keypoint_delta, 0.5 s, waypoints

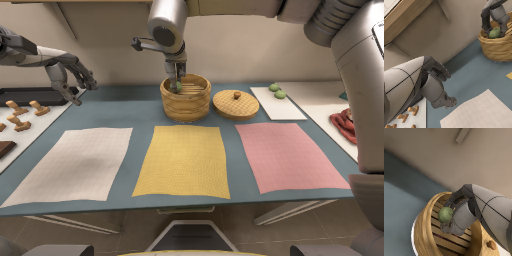R -64 247 472, 0 100 0, 5 0 100, 41, tips 14 21 134, 26 78 135, 7 78 135, -11 46 60. L -317 201 337, 0 99 10, 0 10 -99, 55, tips 13 -15 134, 24 -86 136, 7 -86 135, -11 -87 131. Base. Head 0 46. Camera 1155, 0 72 69, 100 0 0

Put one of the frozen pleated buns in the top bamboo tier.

R501516500500500514499499485t501512498i499494499m500493499r500499501 L500499499500501496500500505t500501500i500500500r500501500 B500500500
